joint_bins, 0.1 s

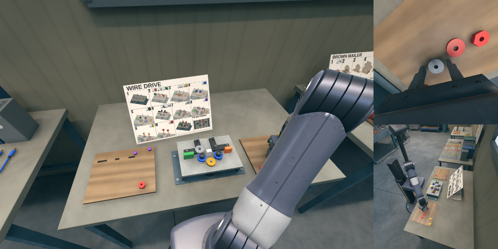R joints 49 42 88 0 50 -33, 364 -343 30, 0 0 -100, -27 -96 0, 54. Torso joints 500. Base. Head -10 46. Camera 20 138 677, 69 -12 -72, -17 -99 0

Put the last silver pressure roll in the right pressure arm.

128 128 128 128 128 128 124 128 128 128 128 128 128
